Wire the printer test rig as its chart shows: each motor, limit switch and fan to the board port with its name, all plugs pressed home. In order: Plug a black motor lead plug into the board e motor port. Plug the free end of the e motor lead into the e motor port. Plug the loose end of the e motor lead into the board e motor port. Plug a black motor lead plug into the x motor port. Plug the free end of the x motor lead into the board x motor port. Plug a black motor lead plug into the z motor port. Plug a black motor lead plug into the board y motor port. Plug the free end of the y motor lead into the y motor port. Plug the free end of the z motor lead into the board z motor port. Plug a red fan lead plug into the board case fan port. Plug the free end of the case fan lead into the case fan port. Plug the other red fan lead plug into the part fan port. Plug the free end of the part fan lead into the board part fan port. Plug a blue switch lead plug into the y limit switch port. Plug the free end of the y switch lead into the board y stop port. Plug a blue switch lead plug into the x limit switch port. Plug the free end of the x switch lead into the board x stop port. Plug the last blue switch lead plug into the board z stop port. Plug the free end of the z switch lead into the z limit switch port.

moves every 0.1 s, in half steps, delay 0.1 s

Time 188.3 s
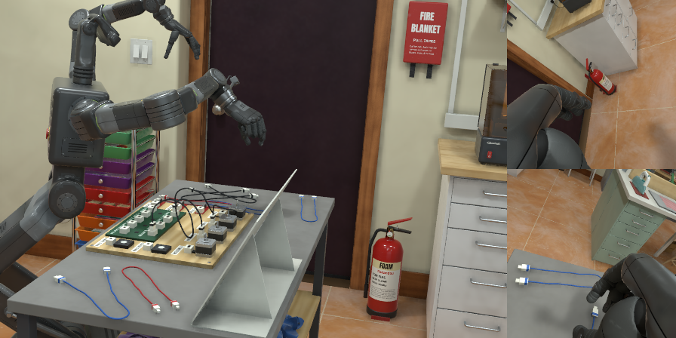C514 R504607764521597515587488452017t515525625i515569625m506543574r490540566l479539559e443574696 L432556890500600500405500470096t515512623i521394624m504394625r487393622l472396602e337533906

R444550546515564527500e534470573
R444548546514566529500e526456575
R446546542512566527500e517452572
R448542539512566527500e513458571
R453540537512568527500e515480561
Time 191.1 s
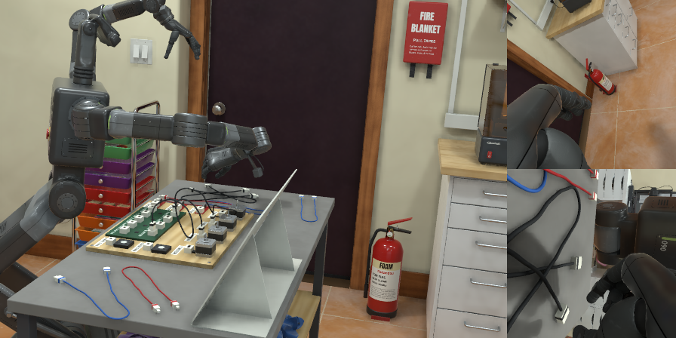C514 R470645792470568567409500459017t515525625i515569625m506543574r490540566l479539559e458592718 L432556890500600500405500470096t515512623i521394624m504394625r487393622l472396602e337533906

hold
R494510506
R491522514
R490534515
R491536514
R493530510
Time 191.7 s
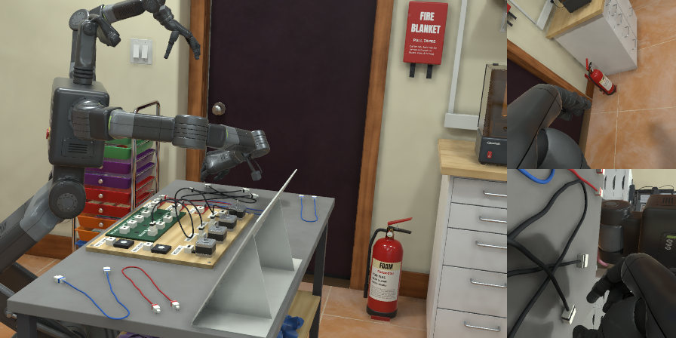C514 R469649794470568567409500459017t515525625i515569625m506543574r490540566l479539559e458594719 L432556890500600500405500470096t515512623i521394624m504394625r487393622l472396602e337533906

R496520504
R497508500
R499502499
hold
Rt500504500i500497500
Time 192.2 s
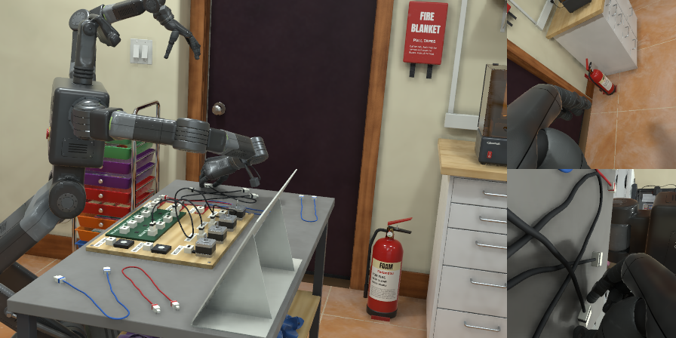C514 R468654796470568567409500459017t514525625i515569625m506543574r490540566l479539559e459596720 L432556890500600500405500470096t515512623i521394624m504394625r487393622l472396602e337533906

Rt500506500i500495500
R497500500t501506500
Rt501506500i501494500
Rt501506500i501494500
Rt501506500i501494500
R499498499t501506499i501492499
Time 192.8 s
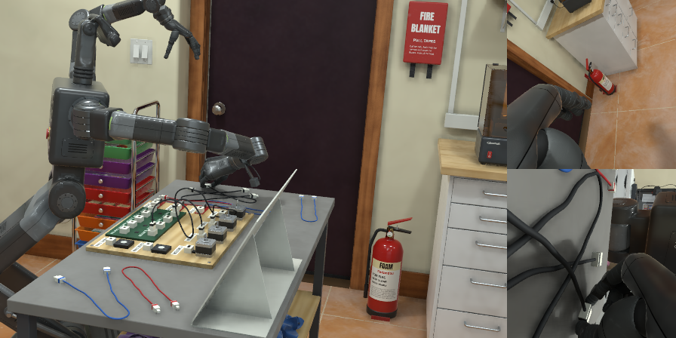C514 R468653796470568567409500459007t514531625i515565626m506543574r490540566l479539559e459596720 L432556890500600500405500470096t515512623i521394624m504394625r487393622l472396602e337533906

R500488500t501509497i501489497m500500499r500500499l500500499
R500472500499500499500t502518493i503481493m500500497r500500497l500500497
R499446501
R497424500t501512496i502489496m500500497r500500497e496460493
R497414500m500500497r500500497l501501498e496454496
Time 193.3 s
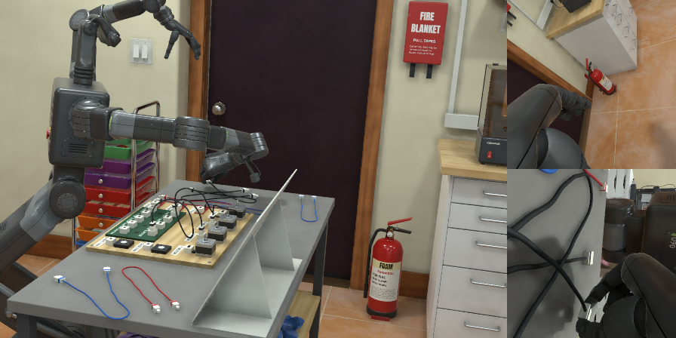C514 R468650796470569566409500459005t515533625i515562626m507543572r490540564l479539558e458594719 L432556890500600500405500470096t515512623i521394624m504394625r487393622l472396602e337533906

R499412499m500500497l501501498
R499430499m500500497r500500497l501501498
R499446499m500500497r499500497l500500498
R500470500
Rm500500497r500501497l500500498
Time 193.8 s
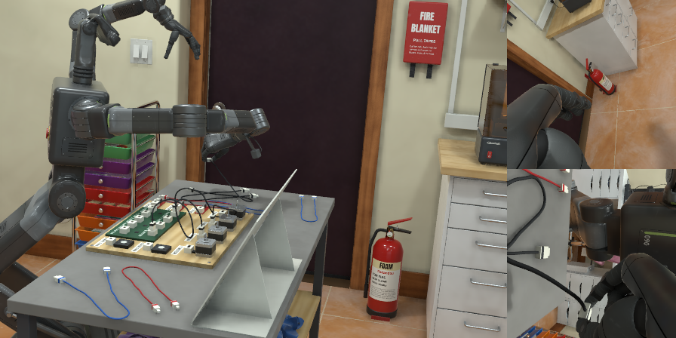C514 R468630796471569566409500459005t515533624i516562626m507543567r490540560l479540554e457585718 L432556890500600500405500470096t515512623i521394624m504394625r487393622l472396602e337533906

hold
hold
Rm500501498r499501499l500501499 B500501497
B502504486
B504509471
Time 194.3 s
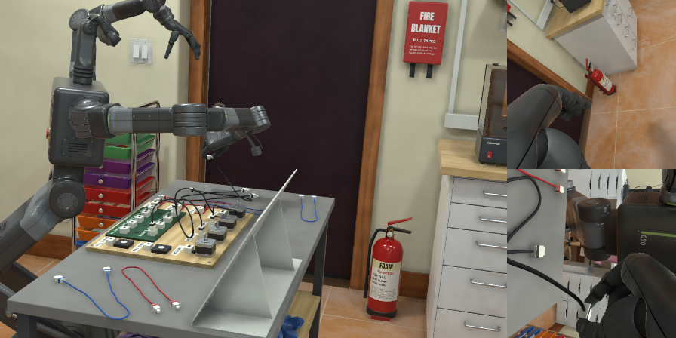C514 R468629796470569566409500459005t515533624i516562626m507544564r490541557l479540552e457584718 L432556890500600500405500470096t515512623i521394624m504394625r487393622l472396602e337533906

Rm500501499r500501499l500501499 B506514457
B507518444
B508520434
B510522427
B511524424
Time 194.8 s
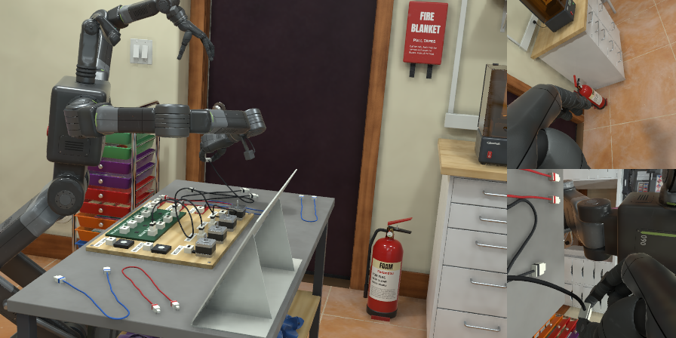C514 R468629785482569570403500475006t515533624i516562626m507545563r490542556l478542551e444585710 L447556884500600500401500486096t515512623i521394624m504394625r487393622l472396602e356533915

B510524424
B509522428
B509520434
B508517445
R497498497 B506513457
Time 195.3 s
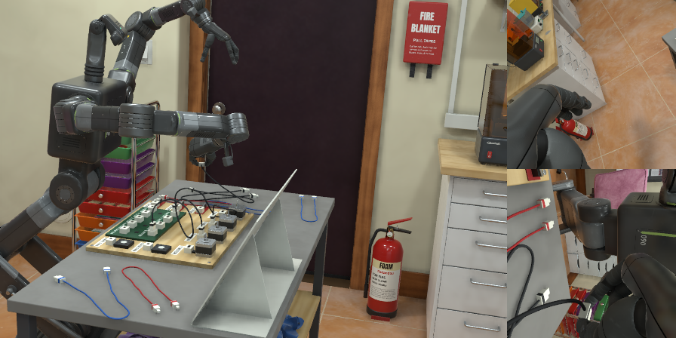C514 R464629770499569573400500498006t515533624i516562626m507545563r490542556l478542551e421585703 L468556871500600500401500510096t515512623i521394624m504394625r487393622l472396602e389533923

B503509471
B501504487
hold
hold
hold
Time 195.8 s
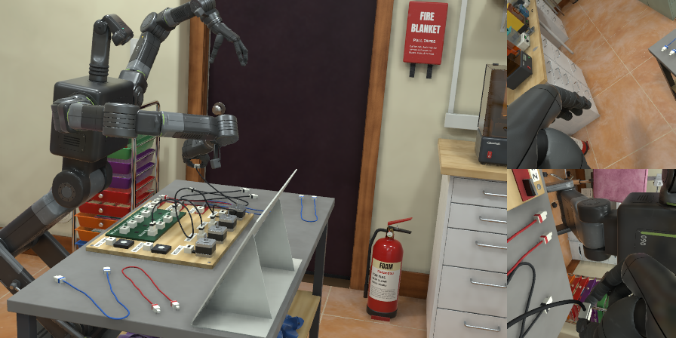C514 R460629764507569572400500510006t515533624i516562626m507545563r490542556l478542551e412584701 L476556864500600500402500521096t515512623i521394624m504394625r487393622l472396602e401533924

hold
hold
hold
hold
hold
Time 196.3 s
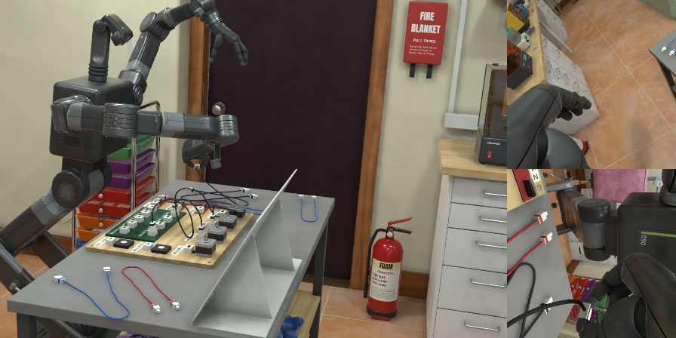C514 R460629763507569572400500509006t515533624i516562626m507545563r490542556l478542551e413584701 L476556863500600500402500521096t515512623i521394624m504394625r487393622l472396602e401533924

R500478489
R500460477496498499500
R502448470479494490500
R500452472458488480500
R500460475445478472500t503513496i502487496r500501500
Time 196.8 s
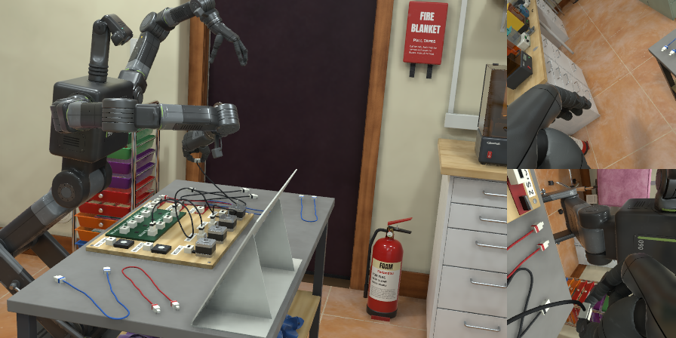C514 R461622758508575566400505507006t515533624i516562626m507545563r490542556l478542551e412581701 L476556863500600500402500521096t515512623i521394624m504394625r487393622l472396602e401533924

R502472473441468468500
R505478465444460468500e501438527
R508478453450454468500t501515495i502485495e490426527
R508476442455450471500t501517494i502483494e478422524
R507474435459448472500t502520493i503480493e469438511
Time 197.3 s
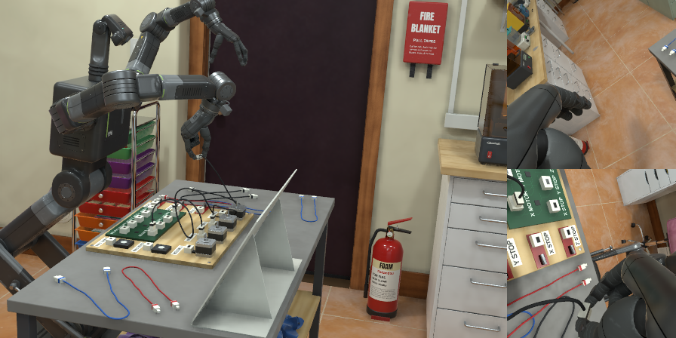C514 R463616748517594529409527467005t516533624i515562625m507545563r490543556l478542551e411564707 L476556864500600500402500521096t515512623i521394624m504394625r487393622l472396602e401533924

R507476429459446472500t503522492i504478492e465462495
R508478428462448473500t503524491i505476491e461478482
R508478434461448471500
R504482441458450468500i501476490
R504490452454452464500t508522491i492477489
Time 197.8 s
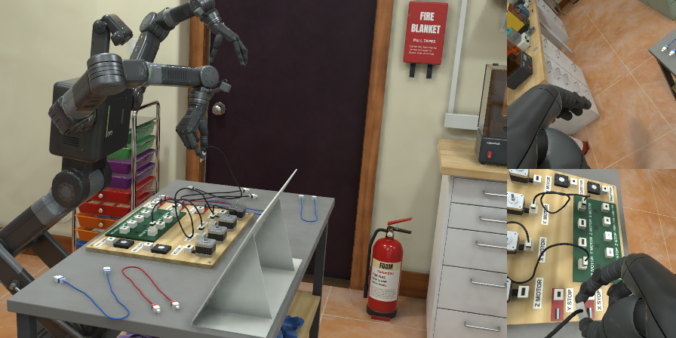C514 R466610730532594508443526422000t510537623i530558625m507545563r490543556l478542551e402554705 L476556863500600500402500521096t515512623i521394624m504394625r487393622l472396602e401533924

R506502460453458460500t508520492i488482492
R513530468453468457500e479524473
R523558472458478460500i501475489e506538480
R537590475475488474500e531544492
R548608475t506524491e545560495
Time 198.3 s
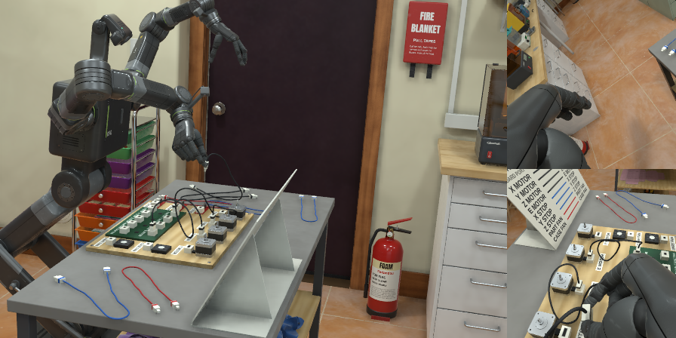C514 R471617720562577487474504403004t509535624i517561626m507545563r490543556l478542551e395558699 L475556863500600500402500521096t515512623i521394624m504394625r487393622l472396602e401533924

R550608477t505524491e547574494
R543596481t505523491i500477490e542564501
R529566486500500497500
R514540492i496481491
R504516496t514516495i490485493
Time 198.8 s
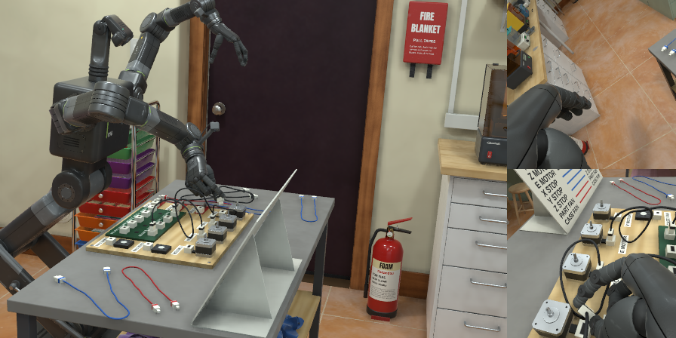C514 R481639715564575486475503403000t502545619i529554624m507545563r490543556l478542551e405572699 L476556863500600500402500521096t515512623i521394624m504394625r487393622l472396602e401534924

Rt514506500i490490496
Rt517503502i496491497
R500498500t517507500i499488496
Rt511512497i501488496
Rt504515496
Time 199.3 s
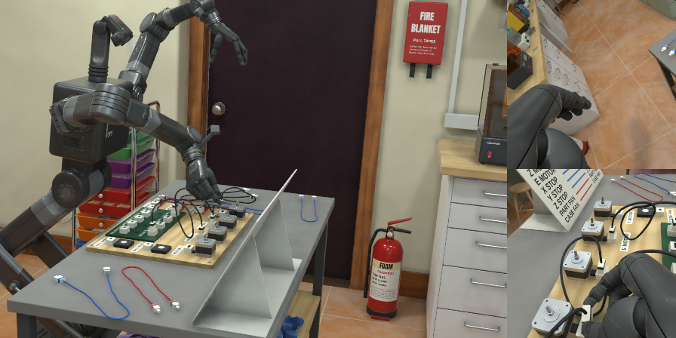C514 R482641714564575486475503403005t509533624i516561626m507545563r490543556l478542551e406573699 L476556863500600500402500521096t515512623i521394624m504394625r487393622l472396602e401533924

hold
hold
hold
hold
hold
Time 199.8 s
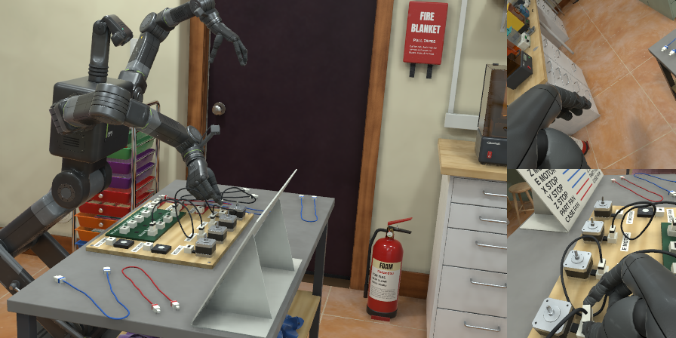C514 R482641715564575486475503403004t507534624i517561626m507545563r490543556l478542551e406573699 L476556863500600500402500521096t515512623i521394624m504394625r487393622l472396602e401533924

hold
hold
hold
hold
hold
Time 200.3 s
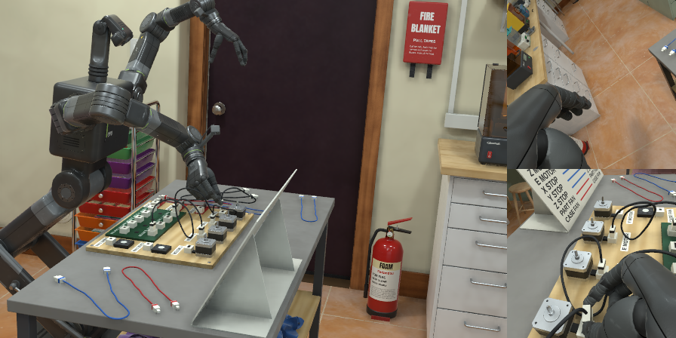C514 R482641715564575486475503403004t507534624i517561626m507545563r490543556l478542551e406573699 L476556863500600500402500521096t515512623i521394624m504394625r487393622l472396602e401533924

hold
hold
hold
hold
hold
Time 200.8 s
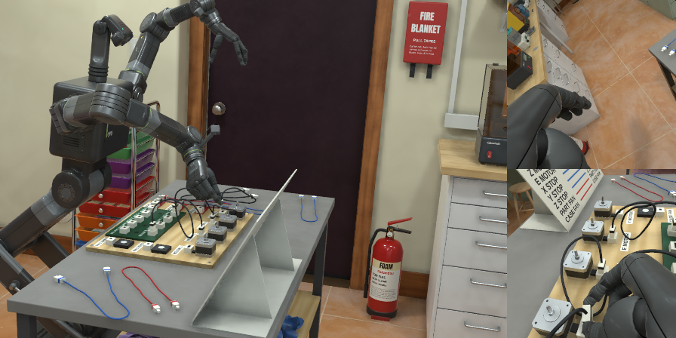C514 R482641715564575486475503403004t507534624i517561626m507545563r490543556l478542551e406573699 L476556863500600500402500521096t515512623i521394624m504394625r487393622l472396602e401533924

hold
hold
hold
R501500504504510499500
R504500507510520496500
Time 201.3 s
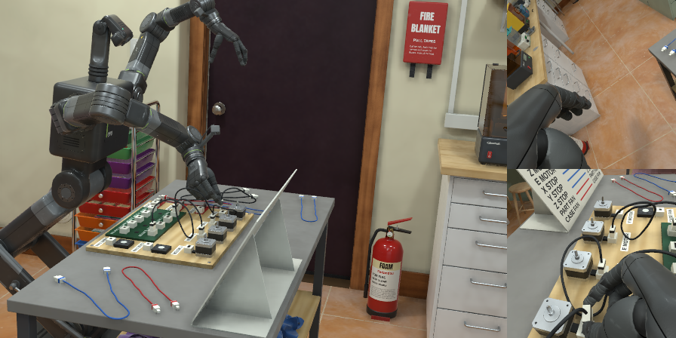C514 R482641715564575486475504403004t507534624i517561626m507545563r490543556l478542551e406573699 L476556863500600500402500521096t515512623i521394624m504394625r487393622l472396602e401533924

R506502509513526493500
R506502506513528493500
R503504506511524495500
R500502503510518496500
R499500501506510497500
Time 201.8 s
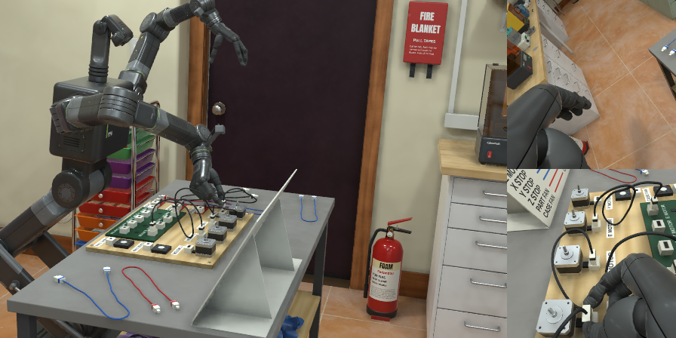C514 R483642716564574480455515412004t507534624i517561626m507545563r490543556l478542551e410575702 L476556863500600500402500521096t515512623i521394624m504394625r487393622l472396602e401533924

hold
hold
R499500499500502500500
R500502497
R499504499
R499506499
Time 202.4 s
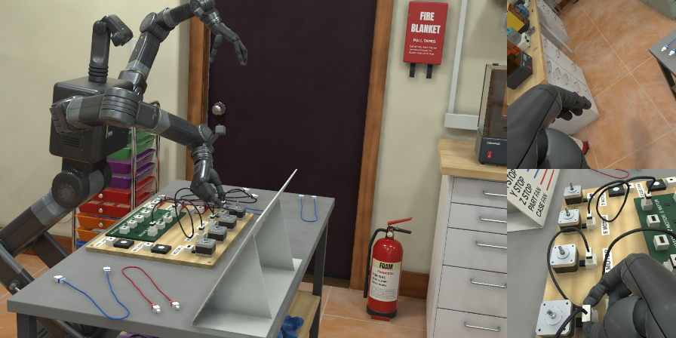C514 R483643716564574479452517414004t507534624i517561626m507545563r490543556l478542551e411576702 L476556863500600500402500521096t515512623i521394624m504394625r487393622l472396602e401533924

hold
R500502500
Rt504515495i502486495
Rt504514496i501487496
Rt503516495i501485495
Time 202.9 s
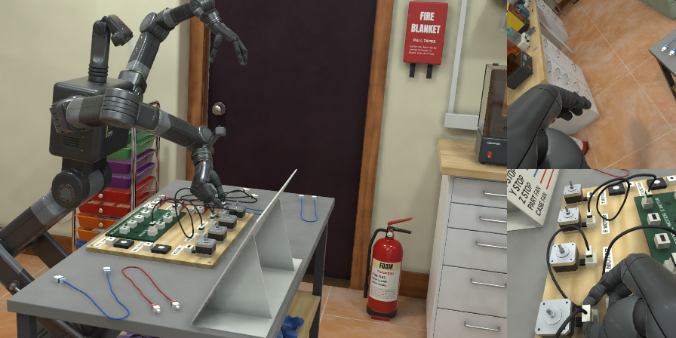C514 R483643716564574479452517414004t507534624i517561626m507545563r490543556l478542551e412576702 L476556863500600500402500521096t515512623i521394624m504394625r487393622l472396602e401533924

Rt503518494i501483494
R499500499501502499500t503521493i502480493
R497504497509506494500t503523492i503478491
R496508496514508492500t503525491i503476490
R496512499511506495500t504526490i504475489
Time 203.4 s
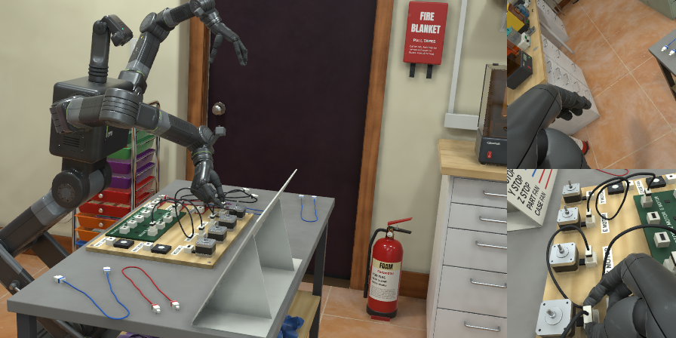C514 R484643716565573479451519415003t503535623i516560626m507545562r490543556l478542551e411577702 L476556863500600500402500521096t515512623i521394624m504394625r487393622l472396602e401533924

R496514499i500479491
R499512499t518520494i496483492
R494518500
hold
hold
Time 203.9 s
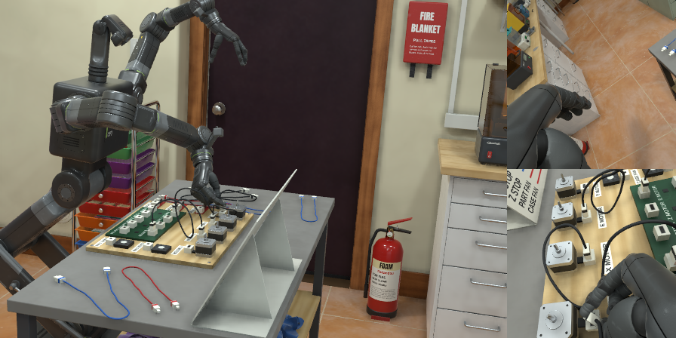C514 R484644715567571480449525418000t492545617i520547622m507545563r490543556l478542551e410578701 L475556863500600500402500521096t515512623i521394624m504394625r487393622l472396602e401533924

hold
R499512501
R499510501
R499508501
Ri500487493
